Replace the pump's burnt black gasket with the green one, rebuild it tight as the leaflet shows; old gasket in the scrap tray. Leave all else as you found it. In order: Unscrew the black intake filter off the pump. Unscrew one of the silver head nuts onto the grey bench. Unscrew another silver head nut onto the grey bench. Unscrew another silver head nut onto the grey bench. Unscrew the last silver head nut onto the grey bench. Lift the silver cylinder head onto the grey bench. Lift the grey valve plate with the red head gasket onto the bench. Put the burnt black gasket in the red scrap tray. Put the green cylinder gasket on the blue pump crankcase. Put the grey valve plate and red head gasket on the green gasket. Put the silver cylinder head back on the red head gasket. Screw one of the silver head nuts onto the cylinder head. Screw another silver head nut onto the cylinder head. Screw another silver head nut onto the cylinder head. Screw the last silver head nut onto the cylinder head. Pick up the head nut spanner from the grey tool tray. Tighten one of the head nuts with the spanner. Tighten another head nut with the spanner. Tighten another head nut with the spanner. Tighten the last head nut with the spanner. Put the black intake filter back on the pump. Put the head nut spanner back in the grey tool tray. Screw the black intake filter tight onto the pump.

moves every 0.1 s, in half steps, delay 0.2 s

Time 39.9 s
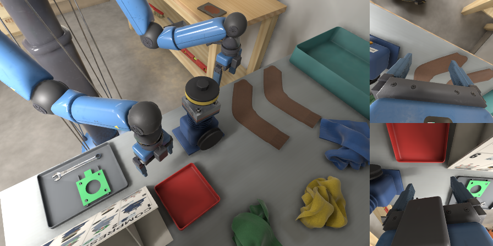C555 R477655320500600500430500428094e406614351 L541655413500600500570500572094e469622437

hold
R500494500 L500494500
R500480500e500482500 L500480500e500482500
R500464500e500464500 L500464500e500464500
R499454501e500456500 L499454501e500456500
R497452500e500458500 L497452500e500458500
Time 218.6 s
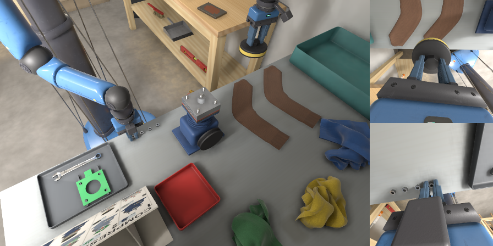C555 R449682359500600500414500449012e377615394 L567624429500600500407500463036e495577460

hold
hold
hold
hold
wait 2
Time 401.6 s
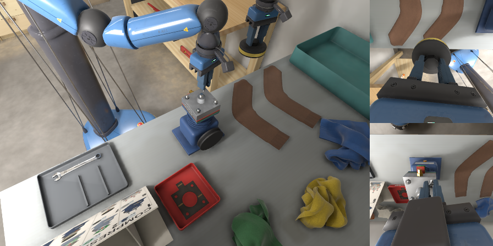C555 R516627374499600500573501568012e438584387 L567624429500600500407500463036e494577461

hold
hold
R500504500
R498508501
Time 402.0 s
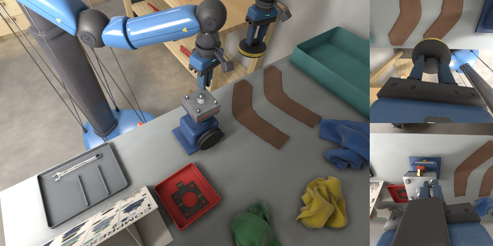C555 R516627374500600500574500568012e438584387 L567624429500600500407500463036e494577461

R497510499
R497510499
R497510499
R498510501
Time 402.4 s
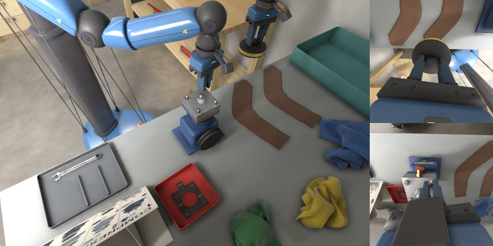C555 R516629374500600500574500568012e438584387 L567624429500600500407500463036e494577461

R498506501
hold
hold
hold
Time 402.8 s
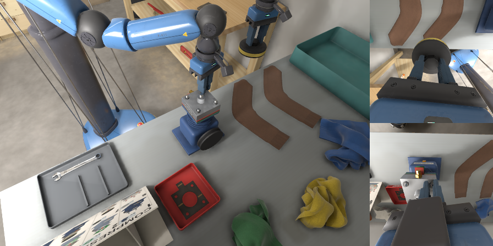C555 R516631374500600500574500568012e438584387 L567624429500600500407500463036e494577461

R496500501500548500500
R496500501500596500500
R496502501500612500500
R496502501500614500500
R496502501501614502500
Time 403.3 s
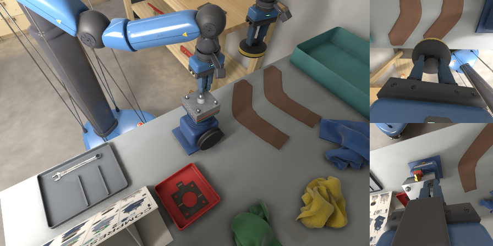C555 R516631374500600500596500527012e438585387 L567624429500600500407500463036e494577461

R496502501501614502500
R496502501500614500500
R496502501500614500500
R496502501501614502500
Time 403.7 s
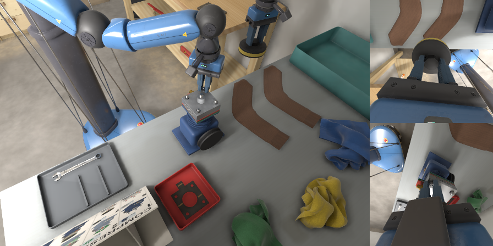C555 R516631374500600500583499444012e438585387 L567624429500600500407500463036e494577461

R496502501501614502500
R496502501500614500500
R496502501500614500500
R496502501501614502500
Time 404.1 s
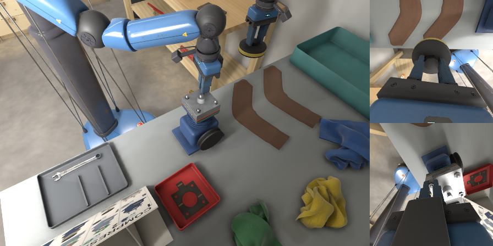C555 R516631374500600500511500401012e438585387 L567624429500600500407500463036e494577461

R496502501501612502500
R496502501500614500500
R496502501500614500500
R496502501502612499500
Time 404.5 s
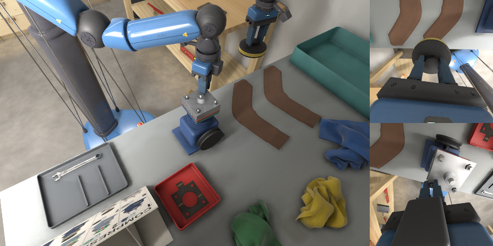C555 R516631374500600500431500428012e438584387 L567624429500600500407500463036e494577461

R496502501502614499500
R496502501501614502500
R496502501501614502500
R496502501500614500500
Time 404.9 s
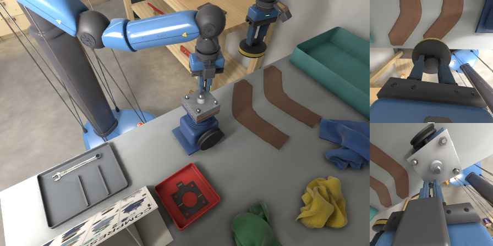C555 R516631374501600500400501506012e438584387 L567624429500600500407500463036e494577461

R496502501500606500500
R496502501500564500500
R496502501501522502500
hold
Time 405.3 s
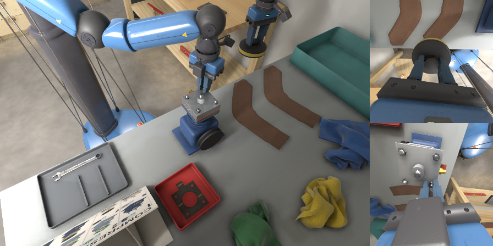C555 R516631374501600500434501575012e437585387 L567624429500600500407500463036e494577461

hold
R498498501500500500500
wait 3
R498498501500500500511
hold
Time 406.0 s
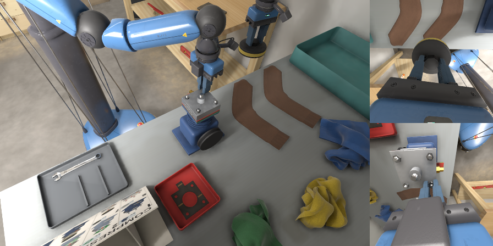C555 R516631374500600500438500578012e438584387 L567624429500600500407500463036e494577461

hold
hold
R499500498500496500500
R499500498500460500500
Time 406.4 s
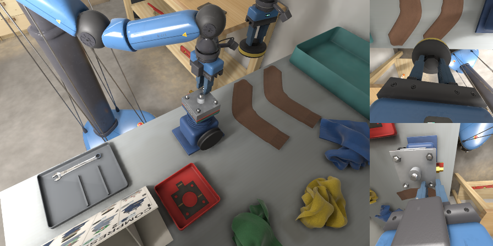C555 R516631374500600500438500578023e438584387 L567624429500600500407500463036e494577461

R497500499500414500500
R497500499500390500500
R498500501500384500500
R498500501500384500500
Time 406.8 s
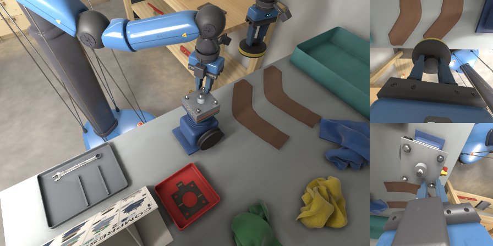C555 R516631374500600500406500534023e437585387 L567624429500600500407500463036e494577461

R498498501500384500500
R500498500500384500500
R500498500500384500500
R500500500500384500500
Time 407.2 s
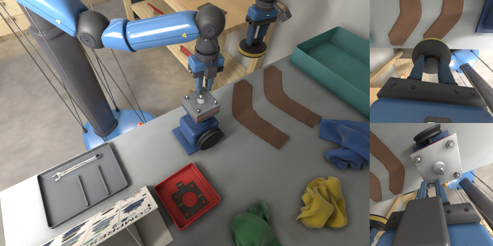C555 R516631374500600500415500447023e438585387 L567624429500600500407500463036e494577461

R500500500500384500500
R498498501499384498500
R497498499499382498500
R497498499498384501500
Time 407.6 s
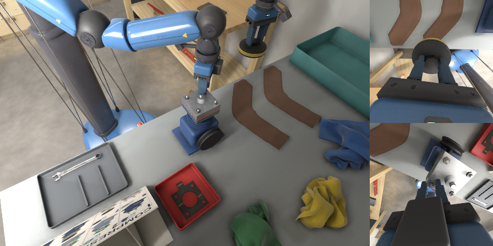C555 R516631374500600500488500401023e437585387 L567624429500600500407500463036e494577461

R500498500498384501500
R501498502500384500500
R500500500500384500500
R497500499500384500500
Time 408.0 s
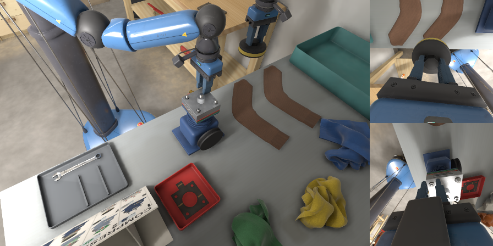C555 R516631374500600500570500429023e438584387 L567624429500600500407500463036e494577461

R497498499500384500500
R498498501500384500500
R500498500500382500500
R500498500500382500500
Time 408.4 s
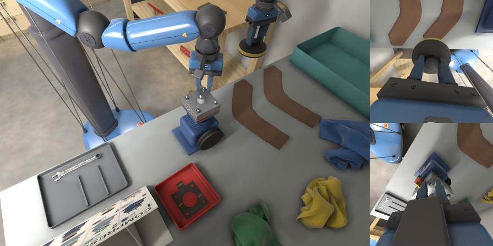C555 R516631374500600500599500510023e438585387 L567624429500600500407500463036e494577461

R500498500500384500500
R498500501500398500500
R498500501500416500477
R500500500500448500500
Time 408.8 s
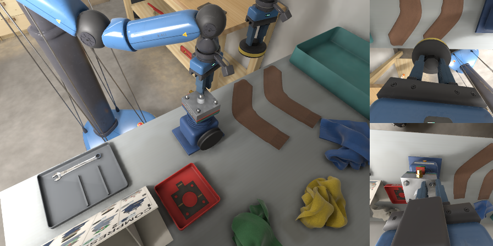C555 R516630374500600500557500582023e438584387 L567624429500600500407500463036e494577461

R500498500
hold
R498500501500500500500
hold
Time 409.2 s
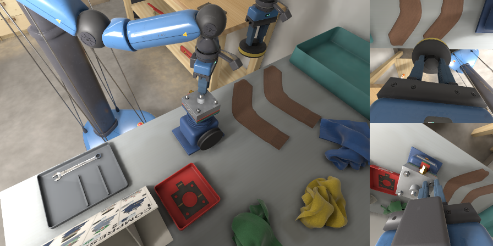C555 R516630374500600500537500593013e438584387 L567624429500600500407500463036e494577461

R497500499500504500500
R497500499500540500500
R497500499500584500500
R497500499500606500500
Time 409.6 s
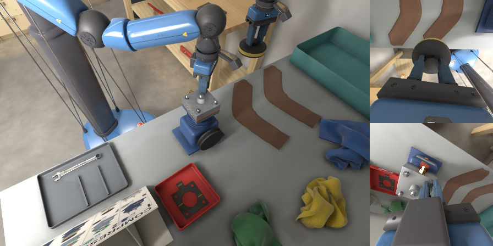C555 R516630374500600500548500588012e438584387 L567624429500600500407500463036e494577461

R497500499500612500500
R497500499500614500500
R497500499500614500500
R496500498500614500500
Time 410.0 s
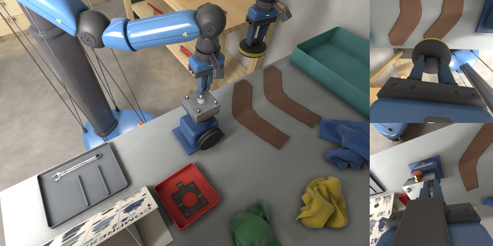C555 R516631374500600500598500522012e438584387 L567624429500600500407500463036e494577461

R496500498500614500500
R496500498500612500500
R496500498500612500500
R494500499501614502500
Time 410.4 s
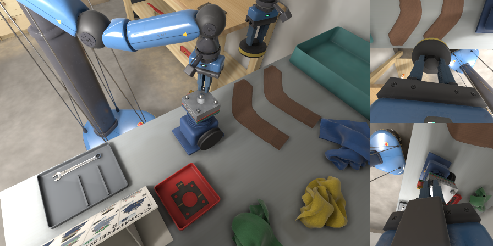C555 R516631374501600500580499440012e437585387 L567624429500600500407500463036e494577461

R494500499501614502500
R494500499501612502500
R494500499501614502500
R494500499501614502500
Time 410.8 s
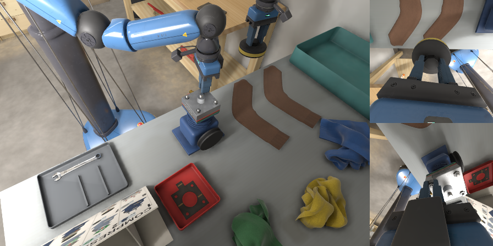C555 R516631374501600500505500400012e438585387 L567624429500600500407500463036e494577461

R494500499501612502500
R496500501501614502500
R494500502501614502500
R496500501500612500500
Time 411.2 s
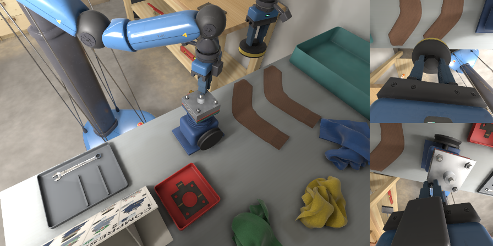C555 R516631374501600500426501432012e438584387 L567624429500600500407500463036e494577461

R496500501501612502500
R496500501501614502500
R496500501500614500500
R497500502500612500500
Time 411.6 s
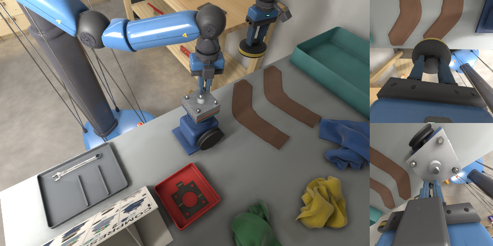C555 R516631374500600500401500513012e438584387 L567624429500600500407500463036e494577461

R497500502501610502500
R497500502501574502500
R498500501500528500500
hold
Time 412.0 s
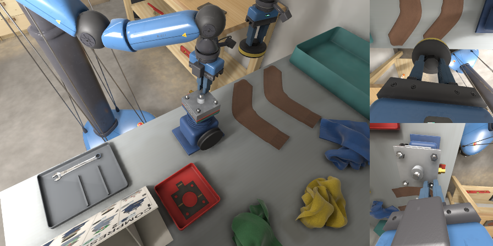C555 R516631374500600500436500577012e438585387 L567624429500600500407500463036e494577461

hold
R498500501500500500511
hold
hold
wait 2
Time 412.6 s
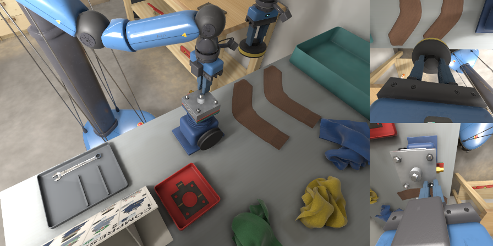C555 R516631374501600500438500578012e437585387 L567624429500600500407500463036e494577461

hold
R499498498500480500500
R499498498500436500500
R500498500500400500500
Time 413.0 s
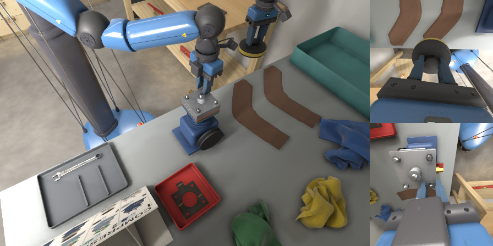C555 R516631374500600500433500574023e437585387 L567624429500600500407500463036e494577461

R498498501500386500500
R498500501500384500500
R498500501498382501500
R500498500498382501500
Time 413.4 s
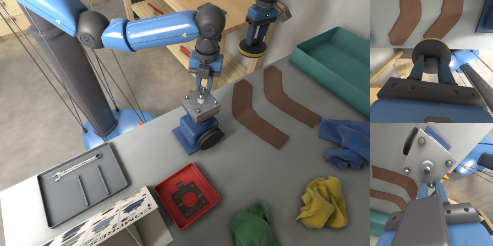C555 R516631374500600500400500501023e437585387 L567624429500600500407500463036e494577461

R500498500500384500500
R500500500500384500500
R498500501500384500500
R498498501500384500500
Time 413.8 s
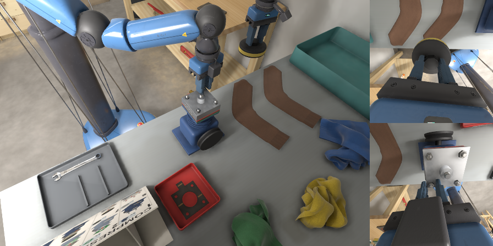C555 R516631374500600500437500422023e438585387 L567624429500600500407500463036e494577461

R499500498500384500500
R499500498500384500500
R498498501500384500500
R498498501500384500500
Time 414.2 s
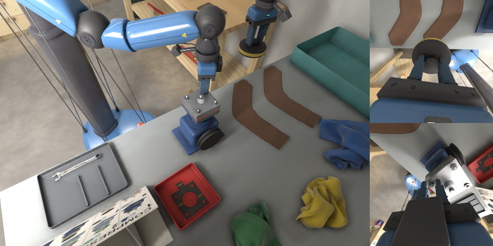C555 R516631374500600500522500402023e437585387 L567624429500600500407500463036e494577461

R500500500498384501500
R500500500498384501500
R498498501500384500500
R498498501500384500500
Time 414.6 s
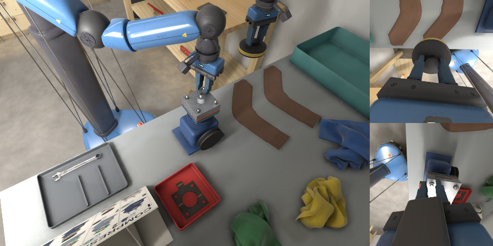C555 R516631374500600500590500456023e438584387 L567624429500600500407500463036e494577461

R500500500500384500500
R500500500500382500500
R498498501500382500500
R498498501500390500500
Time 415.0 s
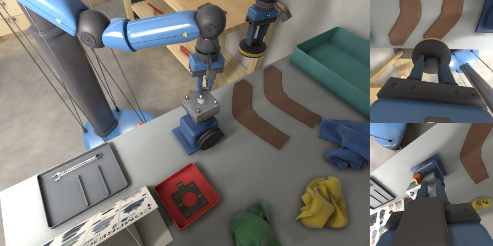C555 R516631374500600500590500543023e438584387 L567624429500600500407500463036e494577461

R500500500500406500500
R499500498500432500477
R499498498500466500500
hold
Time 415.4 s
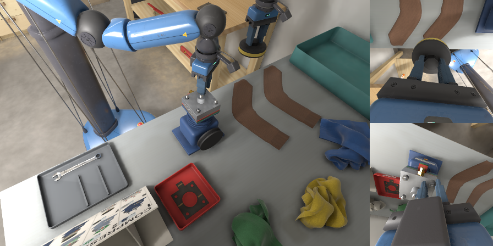C555 R516631374500600500540500592023e438584387 L567624429500600500407500463036e494577461

R498500501
hold
R497500499500500500500
R497500499500518500500
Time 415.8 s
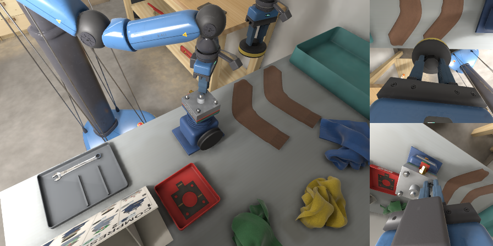C555 R516631374500600500536500593012e438584387 L567624429500600500407500463036e494577461

R497500499500562500500
R497500499500600500500
R497500499500612500500
R497500499500614500500
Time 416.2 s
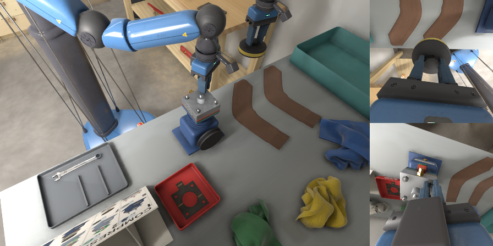C555 R516631374500600500572500570012e438585387 L567624429500600500407500463036e494577461

R497500499500614500500
R496500498500614500500
R496500498500616500500
R496500498501616502500
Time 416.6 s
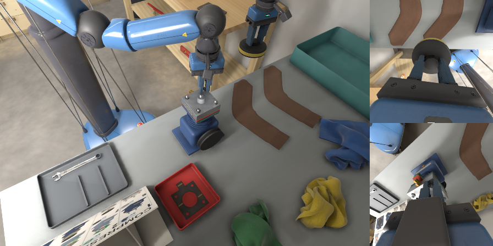C555 R516631374501600500600499491012e437585387 L567624429500600500407500463036e494577461

R496500498501614502500
R496500498500614500500
R494500499500616500500
R494500499501616502500
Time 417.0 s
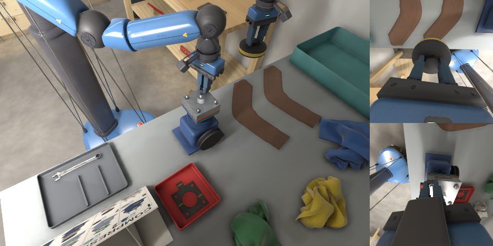C555 R516631374501600500557500418012e438585387 L567624429500600500407500463036e494577461

R494500499501614502500
R494500499501614502500
R494500499501614502500
R496500501501614502500
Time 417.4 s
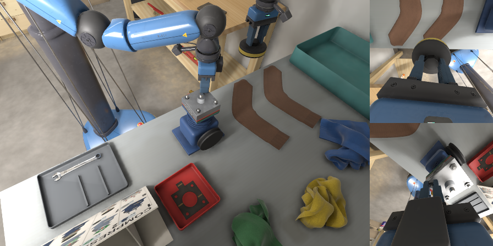C555 R516631374501600500473500404012e438584387 L567624429500600500407500463036e494577461

R496500501500614500500
R496500501500614500500
R496500501501614502500
R496500501501616502500
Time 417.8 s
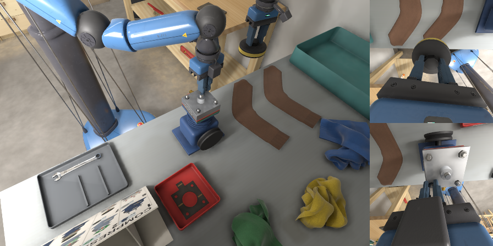C555 R516631374501600500409501458012e438585387 L567624429500600500407500463036e494577461

R496500501500616500500
R496500501500614500500
R497500502500614500500
R497500502500596500500
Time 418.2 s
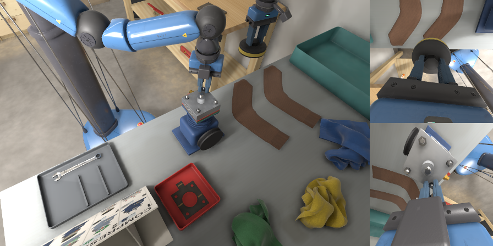C555 R516631374500600500410500543012e437585387 L567624429500600500407500463036e494577461

R497500502500552500500
hold
hold
R498500501501500502511
